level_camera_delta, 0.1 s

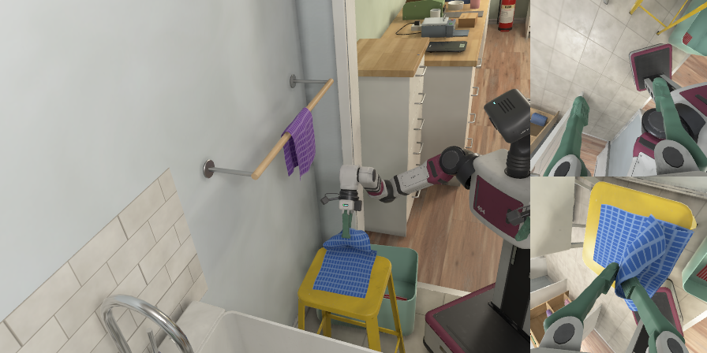R 126 1032 1176, -18 83 -53, 29 56 78, 2. L 525 786 764, 0 100 0, -34 0 94, 100. Camera 1799, -8 54 84, 99 15 0

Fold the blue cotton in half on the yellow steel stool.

R491517478498500501498 L500500500500500500500
